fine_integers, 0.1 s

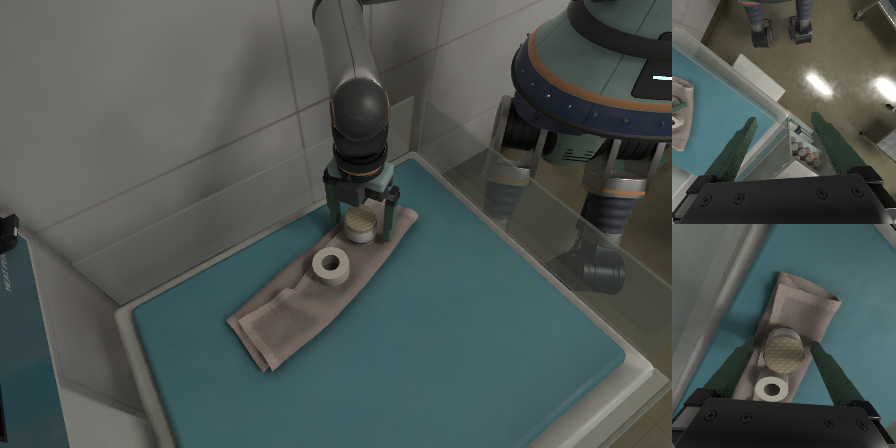R 423 -437 43, -1 -1 -100, 25 97 -1, 80. L 411 -8 304, 0 0 -100, 0 100 0, 80. Camera 791 -361 573, -55 -18 -81, -21 97 -7
42319,-43714,4271,-3949,-31121,174,8000,41085,-819,30403,20,-31412,8,8000

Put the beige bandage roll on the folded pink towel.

42320,-43714,5571,-3950,-31120,158,8000,41080,-817,30400,16,-31410,4,8000
